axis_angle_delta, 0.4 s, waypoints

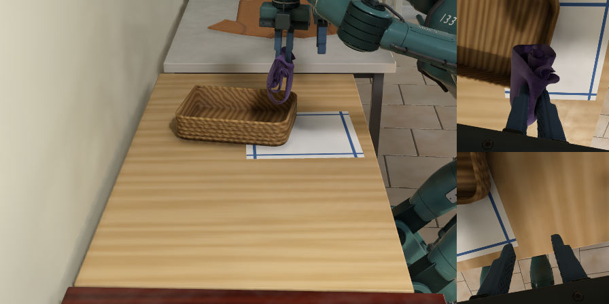R 382 -175 161, 0 0 -100, 0 -100 0, 46. L 483 38 204, 3 0 -100, -99 16 -3, 12. Base. Camera 507 1676 758, 6 -90 -44, -100 -6 -2

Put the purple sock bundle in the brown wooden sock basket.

right position: 0.0 0.0 0.0
left position: 9.6 -5.2 -1.2; rotation: -0.19 -0.98 0.04 8.6; gripper: 0.9
base: 0.0 0.0 0.0
